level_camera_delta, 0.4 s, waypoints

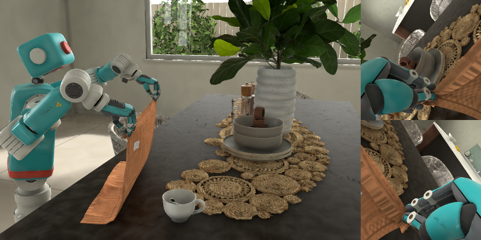R -122 234 774, 20 96 18, 96 -23 18, 0, tips 12 23 81, 15 32 83, 2 29 83, -8 28 80, -18 30 72. L -91 233 1165, 26 97 -2, -96 26 7, 0, tips 9 -28 83, 15 -33 83, 2 -35 83, -8 -28 80, -18 -30 72. Camera 480, 0 26 97, 100 0 0

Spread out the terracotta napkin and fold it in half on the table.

R506504500500501500500t504535473i494476483m502488491l500500500 L506504500501500501500t508459467i496524484m502513493r500499501l500500500
